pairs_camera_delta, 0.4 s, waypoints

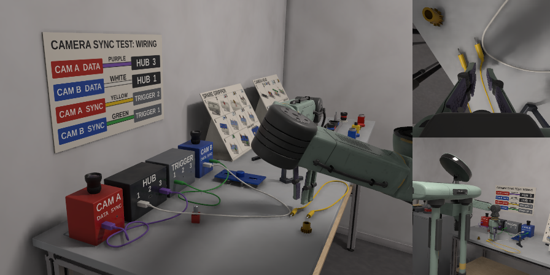R 272 163 1075, 0 97 25, -67 -19 72, 22. Base. Camera 1330, 0 -97 -25

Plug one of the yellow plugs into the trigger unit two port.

position x=-5 y=+26 z=+1 rotation rx=-0.1 ry=-0.9 rz=-0.4 | base forward=+0 left=+0 turn_left=+0.0
